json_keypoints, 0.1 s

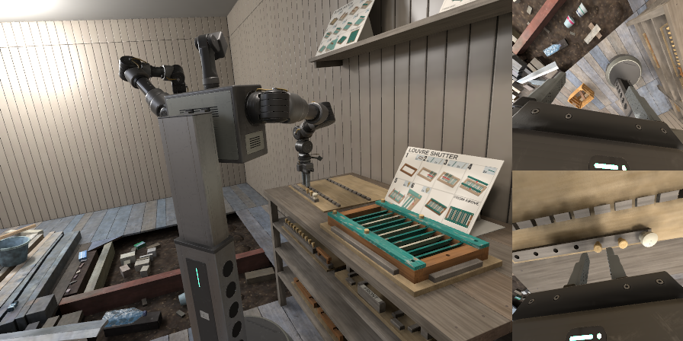R 580 -124 83, 0 0 -100, -63 -78 0, 32. L 335 493 467, 0 0 -100, 0 -100 0, 110. Base. Camera -832 -779 560, 80 56 -24, 55 -83 -11
{"right": {"points": [580.4, -124.3, 203.1, 596.5, -104.1, 83.0, 563.6, -144.8, 83.2]}, "left": {"points": [335.2, 492.9, 587.2, 335.0, 428.0, 467.1, 335.3, 558.0, 467.2]}, "base": [0.0, 0.0, 0.000]}

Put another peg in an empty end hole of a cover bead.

{"right": {"points": [580.5, -124.1, 194.9, 596.7, -104.0, 74.9, 563.8, -144.6, 75.0]}, "left": {"points": [335.2, 492.8, 587.2, 335.0, 427.9, 467.1, 335.2, 557.9, 467.3]}, "base": [-0.1, 0.0, 0.000]}
